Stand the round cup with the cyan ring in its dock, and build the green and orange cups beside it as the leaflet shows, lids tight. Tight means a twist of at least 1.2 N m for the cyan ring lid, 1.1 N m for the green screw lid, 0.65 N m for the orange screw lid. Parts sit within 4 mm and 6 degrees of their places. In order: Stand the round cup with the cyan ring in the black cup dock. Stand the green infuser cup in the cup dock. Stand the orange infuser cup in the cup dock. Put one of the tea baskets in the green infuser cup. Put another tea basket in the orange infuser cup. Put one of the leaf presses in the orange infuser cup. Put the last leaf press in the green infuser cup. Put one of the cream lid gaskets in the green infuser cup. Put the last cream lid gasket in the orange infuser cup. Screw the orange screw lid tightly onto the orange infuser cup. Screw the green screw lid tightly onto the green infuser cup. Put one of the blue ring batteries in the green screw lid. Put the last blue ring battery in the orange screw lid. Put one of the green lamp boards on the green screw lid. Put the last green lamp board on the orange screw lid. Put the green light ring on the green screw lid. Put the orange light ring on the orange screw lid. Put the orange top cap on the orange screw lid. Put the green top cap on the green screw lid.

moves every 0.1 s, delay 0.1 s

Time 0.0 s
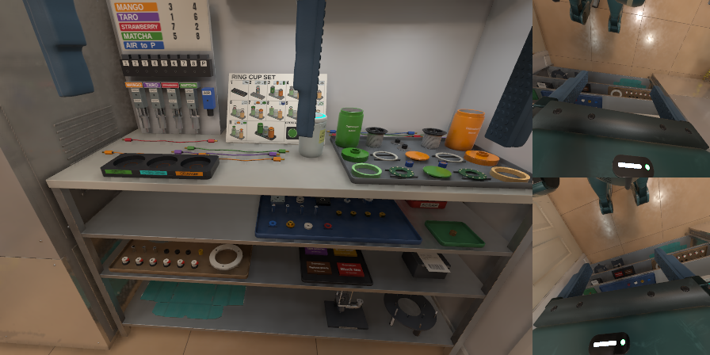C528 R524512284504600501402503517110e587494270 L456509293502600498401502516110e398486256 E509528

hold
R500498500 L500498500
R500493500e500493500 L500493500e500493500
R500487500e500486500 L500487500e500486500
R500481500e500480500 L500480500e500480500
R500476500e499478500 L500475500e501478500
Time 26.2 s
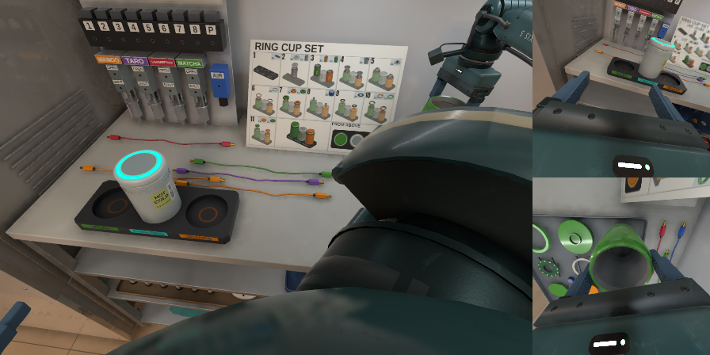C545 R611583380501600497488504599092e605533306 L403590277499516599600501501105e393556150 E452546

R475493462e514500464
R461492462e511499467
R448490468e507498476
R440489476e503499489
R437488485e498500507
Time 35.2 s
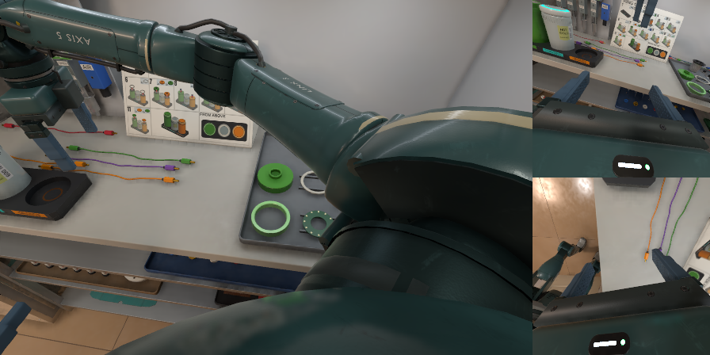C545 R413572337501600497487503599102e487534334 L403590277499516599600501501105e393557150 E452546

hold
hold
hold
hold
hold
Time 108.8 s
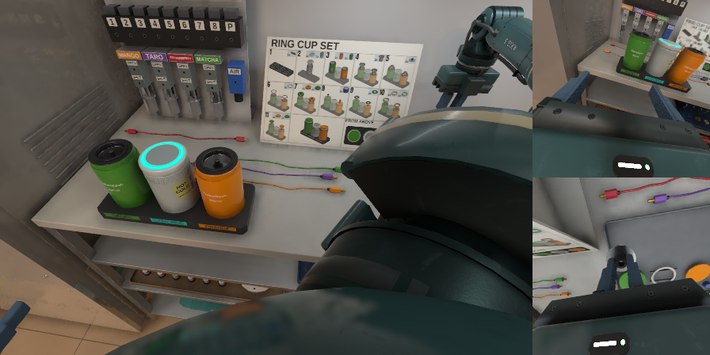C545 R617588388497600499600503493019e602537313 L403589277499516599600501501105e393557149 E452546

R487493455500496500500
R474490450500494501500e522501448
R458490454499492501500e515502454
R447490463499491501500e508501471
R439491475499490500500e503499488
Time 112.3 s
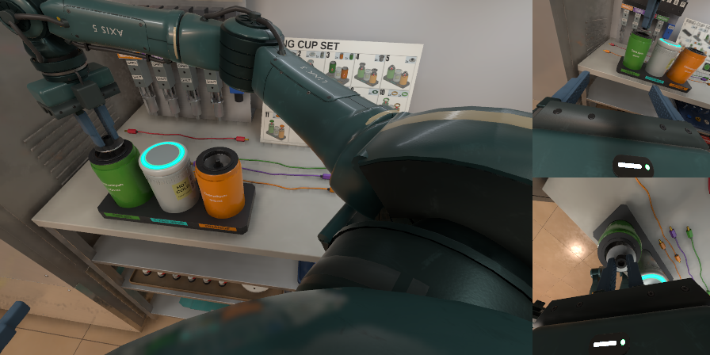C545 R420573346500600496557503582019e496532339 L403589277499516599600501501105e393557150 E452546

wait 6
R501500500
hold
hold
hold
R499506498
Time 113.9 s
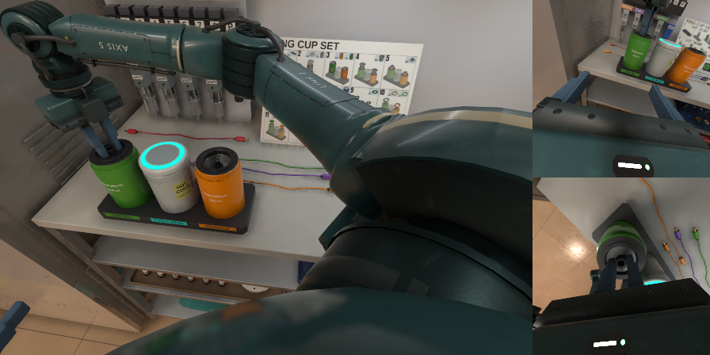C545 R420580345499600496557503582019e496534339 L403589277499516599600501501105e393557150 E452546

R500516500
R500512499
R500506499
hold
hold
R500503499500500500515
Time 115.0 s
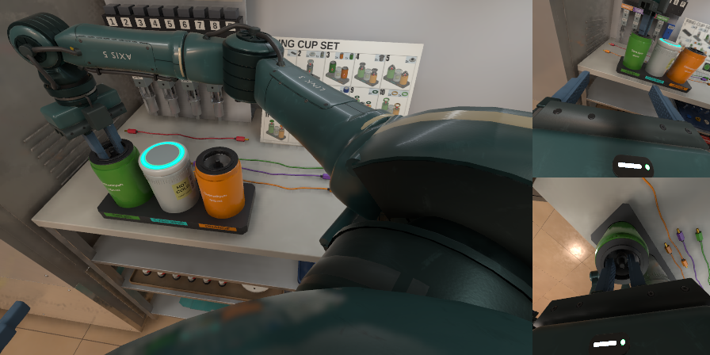C545 R420581345499600497557503582023e496536340 L403589277499516599600501501105e393557150 E452546

R525477501
R543482502500499500500
R558488501499499499540
R566494501499499499540
R569498500499499499540
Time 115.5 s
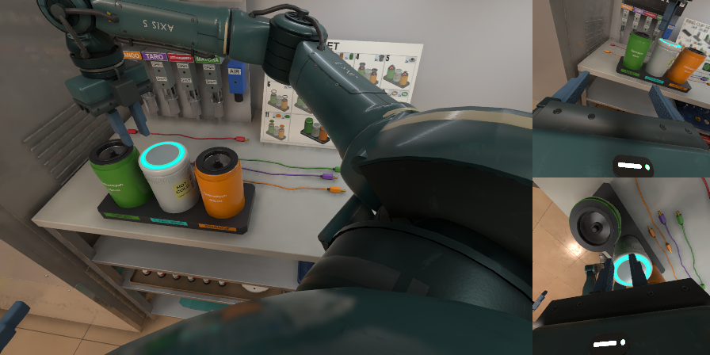C545 R440571345499600497556503583032e512532346 L403589277499516599600501501105e393557150 E452546

R569500499500500500540
R569501499500500500540
R569501501499499499540
R569502502499499499535
R568504502499499499500
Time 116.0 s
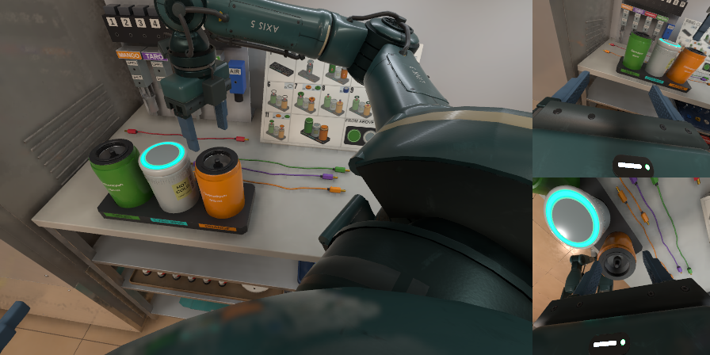C545 R475571345499600497555503583077e547535350 L403589277499516599600501501105e393557150 E452546

R568507501
R567509500
R567511500500499499500
R567511501
R566512501500499499500
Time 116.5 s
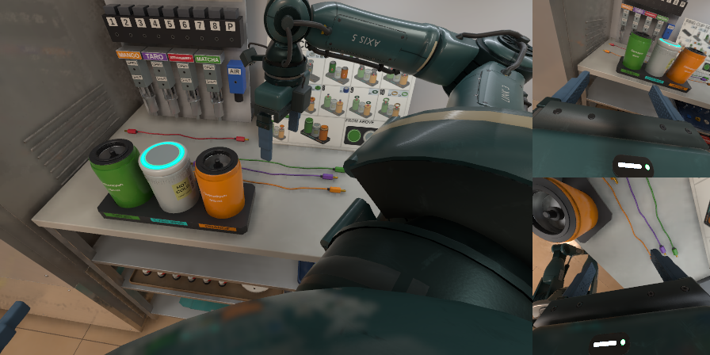C545 R510575345499600497554503584098e581537335 L403589277499516599600501501105e393557150 E452546

R566513500499499500500e550502444
R566516500e543503441
R565518500500499500500e536504440
R565519500e527502441
R566518501500499499500e521501444
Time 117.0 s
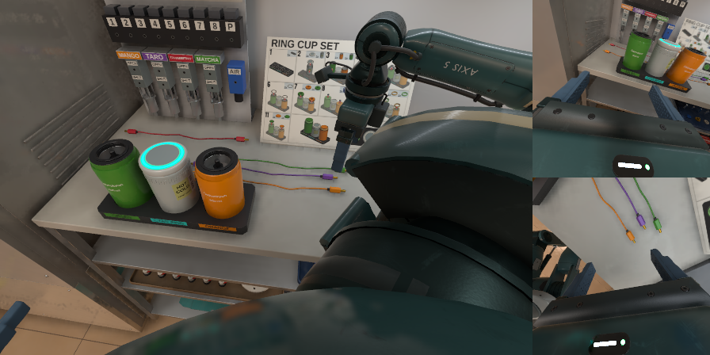C545 R545583345499600496552504585098e606538306 L403589277499516599600501501105e393557150 E452546

R566517502500499499500e515500449
R565517502e508503455
R566518501500499499500e506503461
R565518501e503502468
R564517502500499500500e501502477
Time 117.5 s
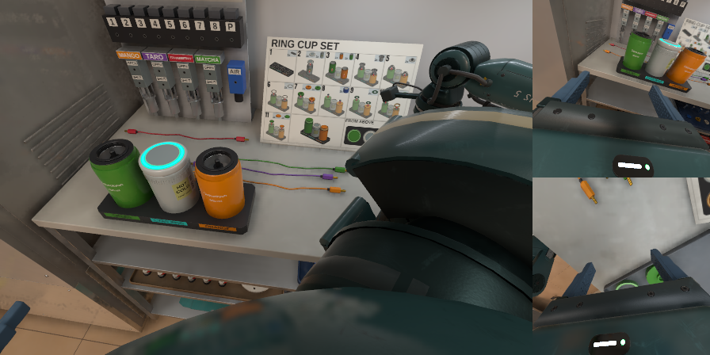C545 R579593345500600496551504586098e613539280 L403589277499516599600501501105e393557150 E452546

R565516504e500503485
R566516504501499499500e500504490
R566516503e500504496
R566516502500499499500e500506502
R565516502e499507507
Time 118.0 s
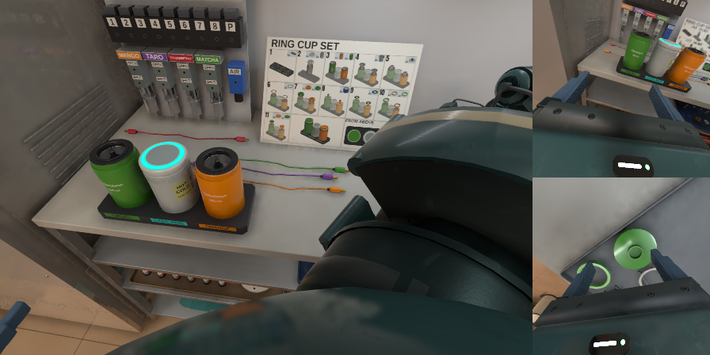C545 R617602346499600496550504587098e613541272 L403589277499516599600501501105e393557150 E452546

R561515503e499508513
R554513503
R541510503
R527507502501499499500
R514504502
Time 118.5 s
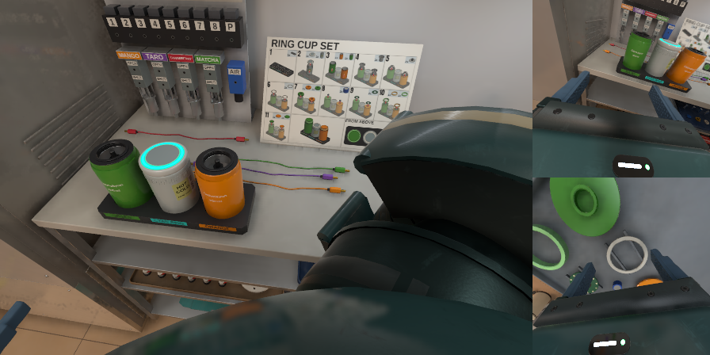C545 R641608346499600496550504587098e613544278 L403589277499516599600501501105e393557150 E452546

R505501502
R501500502500500500500
hold
hold
R499500500
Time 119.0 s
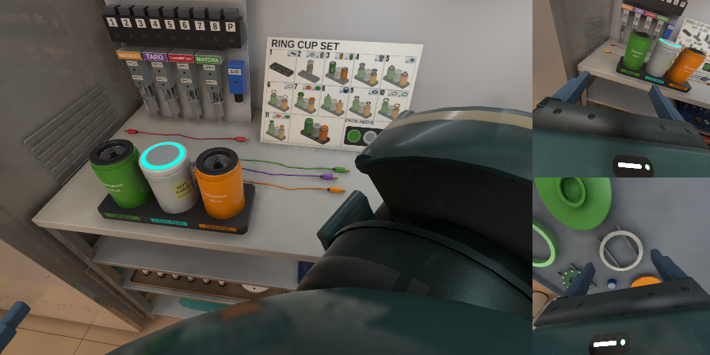C545 R644609347500600496549503587098e613545280 L403589277499516599600501501105e393557150 E452546

hold
hold
hold
R499509501
R499518501
R499520502
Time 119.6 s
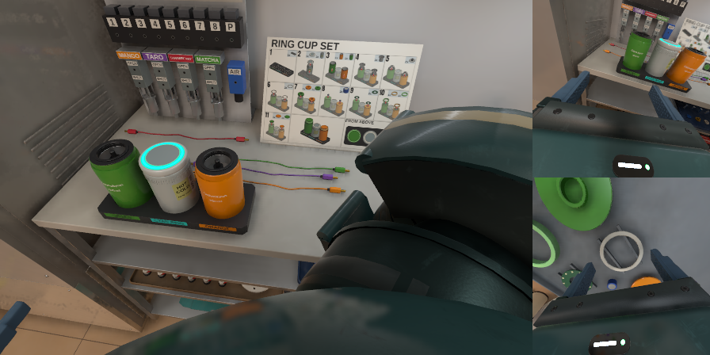C545 R643610347500600496549503587098e613545281 L403589277499516599600501501105e393557150 E452546

R500515501
hold
R500502500
hold
R500500500500500500475
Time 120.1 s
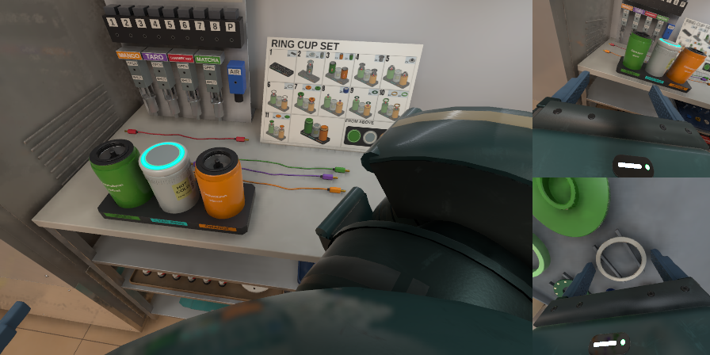C545 R643617347500600496549503587098e612548282 L403589277499516599600501501105e393557150 E452546

hold
hold
hold
hold
hold
R500495500
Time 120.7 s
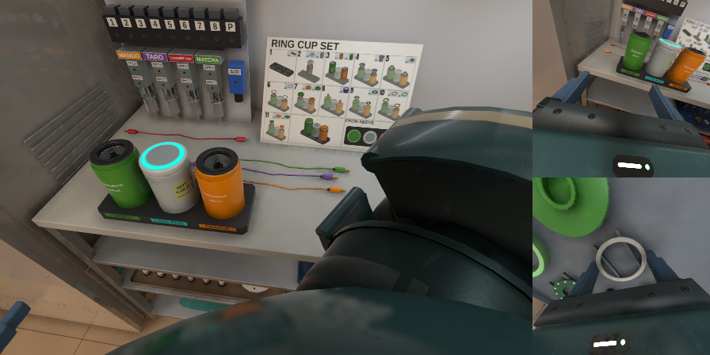C545 R643617347500600496549503587083e612548282 L403589277499516599600501501105e393557150 E452546

R500485499
R500480499e501493495
R500482499e501495497
R500488500
hold
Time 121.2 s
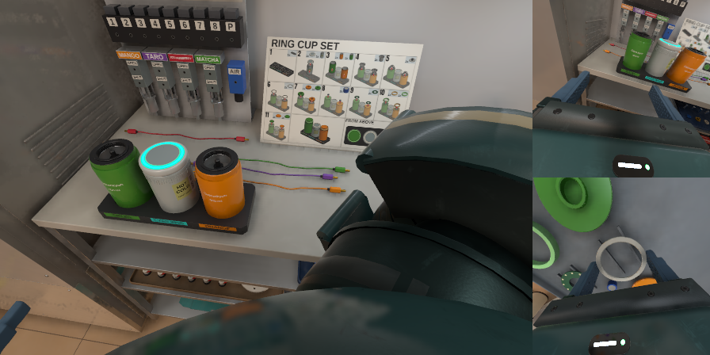C545 R643609347500600496549503587083e613545280 L403589277499516599600501501105e393557150 E452546

R500499500
hold
hold
R486497500
R470493500
R454488500
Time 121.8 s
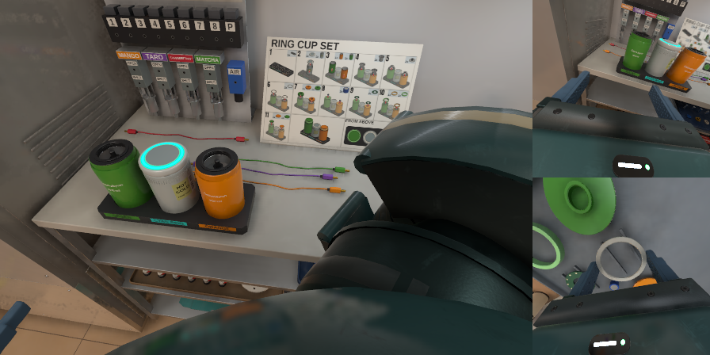C545 R637607347500600496549503587083e613544278 L403589277499516599600501501105e393557150 E452546

R443485499500500501500e501495483
R437485499e501496488
R436484499e500496492
R435483498500500502500e500497498
R435482498
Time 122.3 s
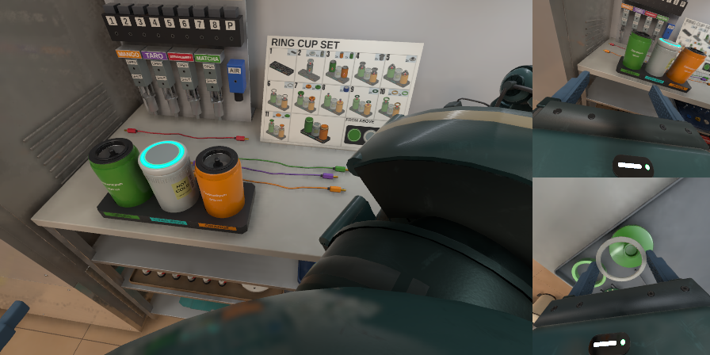C545 R609600347500600497549503587083e613541272 L403589277499516599600501501105e393557150 E452546

R435484498
R435484499500500502500e500497515
R435484500e499500522
R435484500e499499528
R435483499500500501500e496498535
